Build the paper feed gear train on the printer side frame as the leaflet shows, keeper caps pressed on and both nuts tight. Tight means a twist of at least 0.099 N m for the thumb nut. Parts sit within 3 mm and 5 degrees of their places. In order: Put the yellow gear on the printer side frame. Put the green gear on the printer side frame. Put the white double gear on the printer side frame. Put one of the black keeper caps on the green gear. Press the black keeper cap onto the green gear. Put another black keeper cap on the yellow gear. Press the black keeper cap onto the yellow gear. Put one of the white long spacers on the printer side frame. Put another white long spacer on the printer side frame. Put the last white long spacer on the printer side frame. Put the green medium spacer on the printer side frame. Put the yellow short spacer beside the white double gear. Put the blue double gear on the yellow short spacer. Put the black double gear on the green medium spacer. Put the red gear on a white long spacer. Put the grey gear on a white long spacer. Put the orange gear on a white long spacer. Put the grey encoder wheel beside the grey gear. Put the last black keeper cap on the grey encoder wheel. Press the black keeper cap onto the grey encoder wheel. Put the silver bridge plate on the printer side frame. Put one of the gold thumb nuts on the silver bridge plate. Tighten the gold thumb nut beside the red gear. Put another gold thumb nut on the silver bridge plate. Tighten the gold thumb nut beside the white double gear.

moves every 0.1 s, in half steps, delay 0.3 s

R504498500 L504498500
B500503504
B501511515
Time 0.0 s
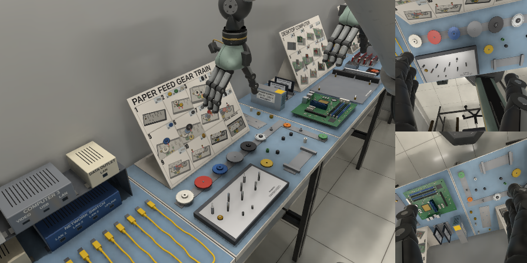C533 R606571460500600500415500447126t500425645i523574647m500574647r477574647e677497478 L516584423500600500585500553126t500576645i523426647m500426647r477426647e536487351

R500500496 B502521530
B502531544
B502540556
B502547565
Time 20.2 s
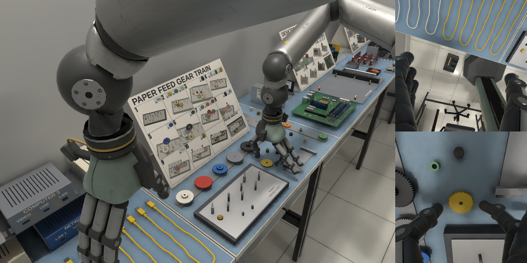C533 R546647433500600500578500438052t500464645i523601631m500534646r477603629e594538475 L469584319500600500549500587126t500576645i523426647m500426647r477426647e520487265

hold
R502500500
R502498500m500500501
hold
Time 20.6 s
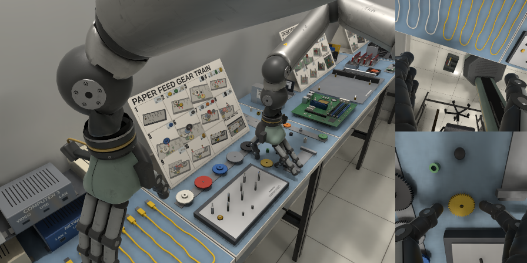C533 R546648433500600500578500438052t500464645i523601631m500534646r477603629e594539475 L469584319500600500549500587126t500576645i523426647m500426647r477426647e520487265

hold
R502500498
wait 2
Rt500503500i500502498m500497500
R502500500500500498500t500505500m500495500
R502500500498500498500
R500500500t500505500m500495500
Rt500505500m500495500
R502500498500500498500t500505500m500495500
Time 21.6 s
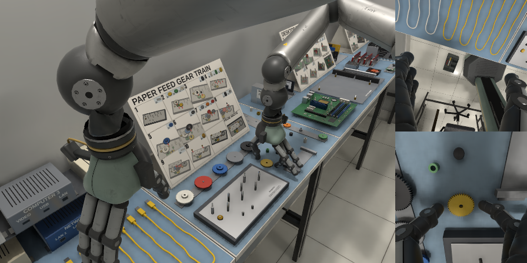C533 R546648433501600500578499438049t500466645i523600632m500532647r477603629e593538474 L469584319500600500549500587126t500576645i523426647m500426647r477426647e520487265

Rt500505500m500495500
Rt500505500m500495500
Rt500505500m500495500
Rt500505500m500494500
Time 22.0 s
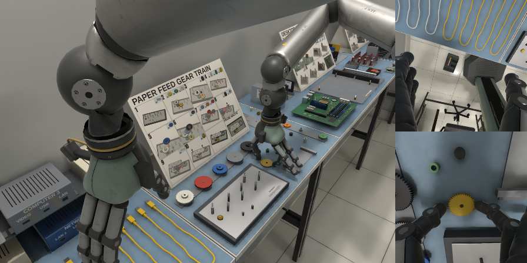C533 R546648433502600499578498438038t500470645i523600632m500526647r477603629e593538474 L469584319500600500549500587126t500576645i523426647m500426647r477426647e520487265

Rt500501500m500498500
Rt500504499i500502498m500494498r500498502
Rt500506498i500499501m500491497r500494505
Ri500497503
Rt500507499i500496503m500492498r500494505
Rt500506499i500496503m500492498r500494505
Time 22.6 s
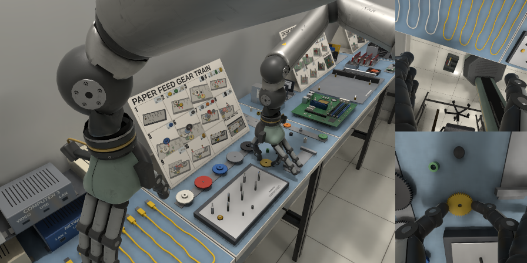C533 R546648433502600499578498438032t500473645i523600632m500522647r477602629e593538474 L469584319500600500549500587126t500576645i523426647m500426647r477426647e520487265

Ri500496503r500494505
Rt500505499i500494504m500492498r500493505
Ri500494504
R502502502t500499499i500499501m500499499r500500499
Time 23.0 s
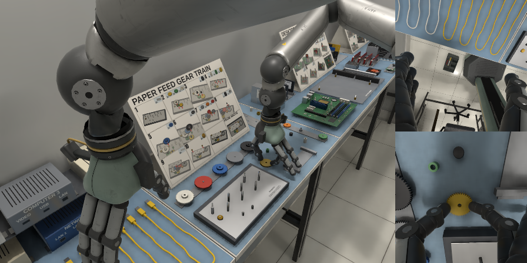C533 R546648433502600499578498438025t500476644i523595636m500518646r477595636e593538474 L469584319500600500549500587126t500576645i523426647m500426647r477426647e520487265

R502500502t500490501i500508494m500511501r500508494
R502496502t500483501i500510492m500519501r500511492
R500490502t500482501i500510492m500519501r500511491
R500486502500494502500i500508493
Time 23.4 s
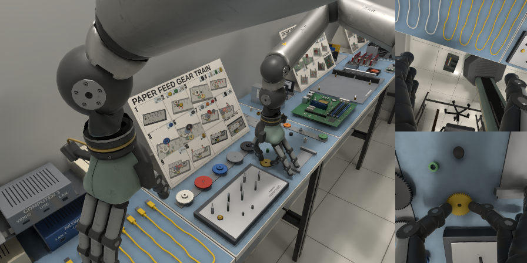C533 R546648433502600499578498438022t500478644i523590639m500518646r477589640e593538474 L469584319500600500549500587126t500576645i523426647m500426647r477426647e520487265

R500486500500490502500t500494500
R500486500500488502500r500502498
R500488500500488502500r500502498
R502490500500492502500
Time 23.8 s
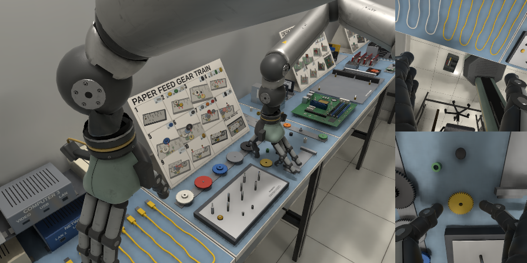C533 R546646433502600499579498439056t500462645i523599632m500536647r477600632e594538475 L469584319500600500549500587126t500576645i523426647m500426647r477426647e520487265

R502494500
Rr500502498
hold
R502498498
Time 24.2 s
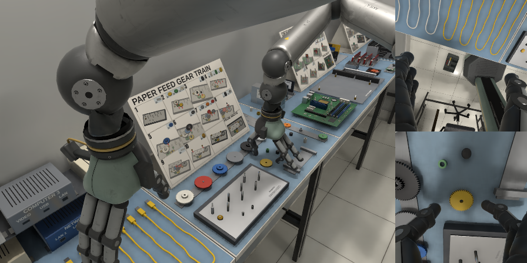C533 R546644434500600500584500446060t500460645i523601631m500538647r477597634e595536475 L469584319500600500549500587126t500576645i523426647m500426647r477426647e520487265

hold
Rr500505496
Rt500495502m500506501
Rt500486504m500517503
Rt500472502m500525502r500504496
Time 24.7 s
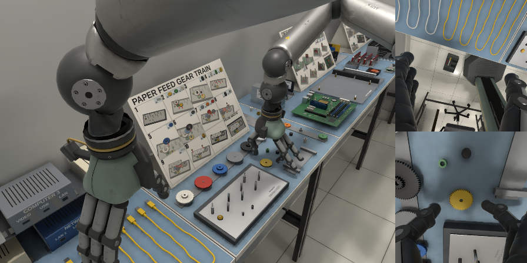C533 R546644433500600500584500446060t500460645i523601631m500538647r477596635e595536475 L469584319500600500549500587126t500576645i523426647m500426647r477426647e520487265

Rt500471500m500530499r500503497
Rt500475497m500522497
Rt500487497
Rt500493498r500503498
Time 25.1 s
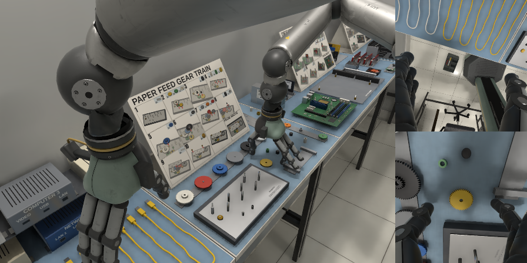C533 R546644433500600500584500445096t500443648i523601631m500557649r477600632e595536475 L469584319500600500549500587126t500576645i523426647m500426647r477426647e520487265

hold
Rt500500499i500501499m500498500r500503497
R502500500t500505499m500495500
Rt500508499m500492500
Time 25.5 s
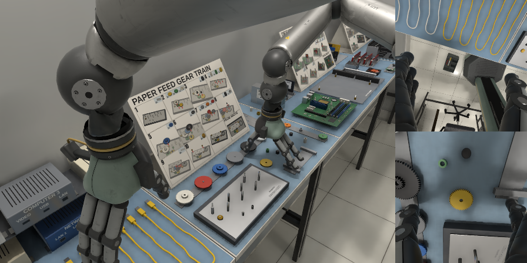C533 R546644433500600500584500445126t500425646i523601630m500574647r477600631e595536475 L469584319500600500549500587126t500576645i523426647m500426647r477426647e520487265

R502500500t500510500i500502498m500490500
R502500500t500510500m500489500
R502502498t500509500m500489500
R504502498t500507500m500489500
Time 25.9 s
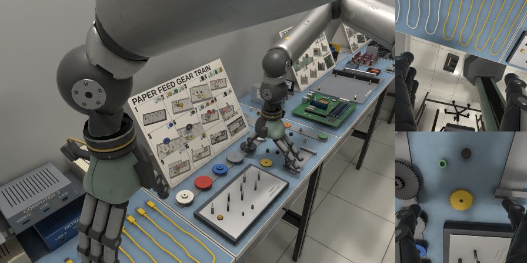C533 R546644433500600500584500446118t500431645i523601631m500567647r477602629e595536475 L469584319500600500549500587126t500576645i523426647m500426647r477426647e520487265

R504502498498498498500t500506500m500489500
Rt500506500m500489500
R502502500t500507499m500489496
R502502500t500508499m500489491
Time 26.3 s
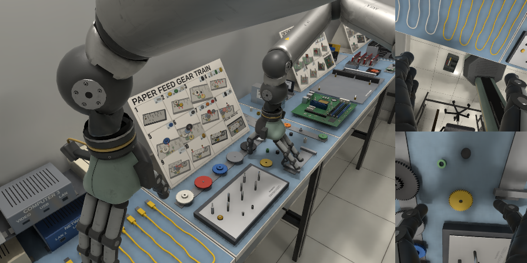C533 R546645433501600499584499446093t500441646i523600631m500552647r477603629e595537475 L469584319500600500549500587126t500576645i523426647m500426647r477426647e520487265

R502502498500500498500t500508499m500489487
R504502498t500508498m500494491
R504502498t500509495m500496493
R504502500498500500500t500509492m500497495
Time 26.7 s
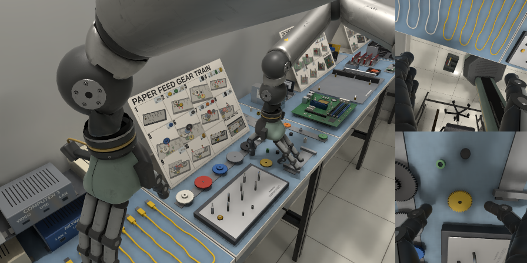C533 R546645433502600498584498446071t500449645i523600631m500537639r477603629e594537475 L469584319500600500549500587126t500576645i523426647m500426647r477426647e520487265

R502502500t500510489
R502502500500500498500t500505493
Rt500504494
Rt500502496
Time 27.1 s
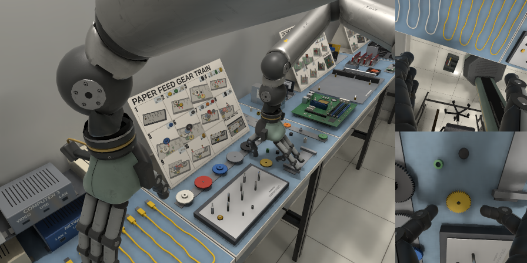C533 R546646433502600498584497446054t500460638i523600631m500532631r477603629e595538475 L469584319500600500549500587126t500576645i523426647m500426647r477426647e520487265

R502498498t500502496
Rt500501501i500502498m500498500r500499501
Rt500502503i500499500m500494499r500495504
Rt500501499i500502498m500501500r500500501
Rt500501498i500504496m500502500r500501499
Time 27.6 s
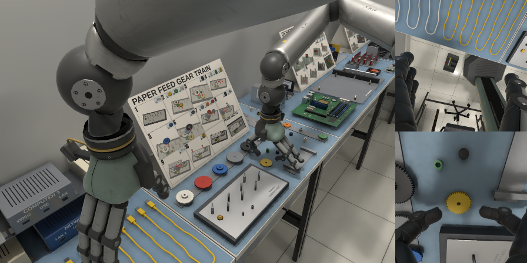C533 R546646433503600498584496446049t500465631i523600631m500532630r477603629e594538475 L469584319500600500549500587126t500576645i523426647m500426647r477426647e520487265

R502500500t500500498i500505496
R502502500t500500498i500503498
R502504500t500500499i500504496
R500506500500502502500i500502498
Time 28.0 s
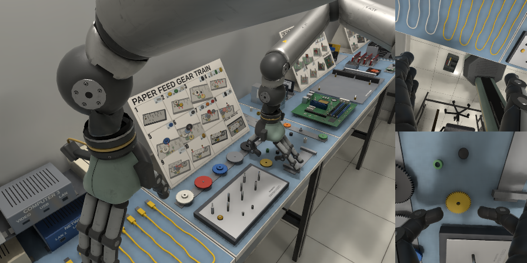C533 R546646433503600498584496446047t500467630i523599633m500531630r477601630e594538475 L469584319500600500549500587126t500576645i523426647m500426647r477426647e520487265

R500506498i500503497
R502508500502502502500
R500508500
R500508500502500502500
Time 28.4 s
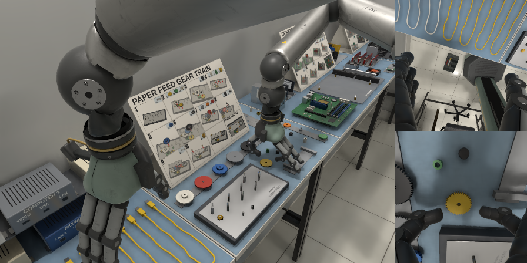C533 R546647433503600498584497446048t500467629i523600631m500532630r477602629e594538475 L469584319500600500549500587126t500576645i523426647m500426647r477426647e520487265

R500508500
R502506500500502502500
R502504500500502502500
R502502500
